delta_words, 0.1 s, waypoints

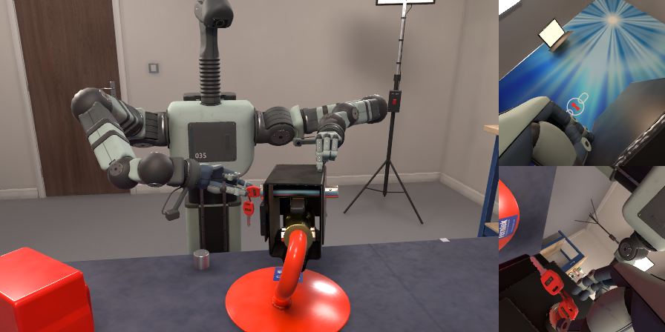R -10 318 836, 96 22 -19, 16 17 97, 33, tips 13 15 105, 21 59 106, 6 63 106, -9 36 47. L 153 263 822, -17 70 -69, 16 71 68, 0, tips 17 -37 68, 14 -42 105, 5 -37 62, -9 -34 56. Camera 565, 0 30 95, 100 0 0

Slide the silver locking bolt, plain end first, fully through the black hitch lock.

R left 32 up 15 away 12 cw 1 open 17t499492500i499512500m500509500r500499504 L right 1 down 1 near 1 tipaway 1t501500501i497500499m500500500r500500500
